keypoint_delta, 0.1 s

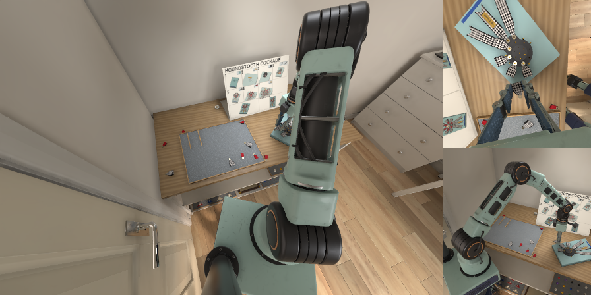R 326 637 528, 1 100 1, 45 1 -89, 25. Base. Camera 731, 0 86 52, 100 0 0

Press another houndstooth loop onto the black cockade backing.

R565501519512500479491500525 B500500500
